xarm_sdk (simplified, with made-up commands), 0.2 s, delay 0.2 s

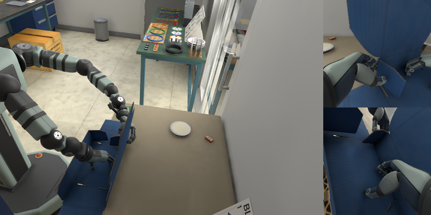R 629 -153 835, 1 0 -100, 82 58 1, 59, tips 12 3 104, 18 75 105, 3 75 105, -11 76 102. L 682 -14 867, -6 -85 -53, -100 8 0, 31, tips 13 -18 105, 17 -62 105, 4 -61 105, -11 -65 102. Base. Camera 928 -666 1628, -10 78 -62, 98 20 9
right.set_servo_cartesian([629.4, -152.9, 834.7, 179.4, 0.2, 125.3])
right.set_gripper_position(627)
right.move_thumb(12.5, 3.3, 104.4)
right.move_index(17.6, 75.4, 105.1)
right.move_middle(3.3, 75.3, 105.2)
right.move_ring(-10.8, 76.0, 102.4)
left.set_servo_cartesian([681.8, -13.7, 867.4, -179.6, -57.9, -94.8])
left.set_gripper_position(326)
left.move_thumb(12.9, -17.9, 104.5)
left.move_index(17.4, -62.3, 105.2)
left.move_middle(3.5, -60.6, 105.2)
left.move_ring(-10.6, -65.3, 102.1)
base.move(0.0, 0.0, 0.0)

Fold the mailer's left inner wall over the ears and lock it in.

right.set_servo_cartesian([627.4, -153.0, 827.1, 180.0, -0.2, 125.3])
right.set_gripper_position(615)
right.move_thumb(13.4, 5.4, 104.6)
right.move_index(17.5, 74.9, 104.9)
right.move_middle(3.3, 78.3, 106.3)
right.move_ring(-10.7, 75.9, 102.4)
left.set_servo_cartesian([680.9, 23.4, 869.8, -179.7, -57.9, -91.9])
left.set_gripper_position(464)
left.move_thumb(12.8, -10.9, 104.4)
left.move_index(17.6, -67.8, 105.1)
left.move_middle(3.5, -68.1, 105.2)
left.move_ring(-10.7, -68.5, 102.1)
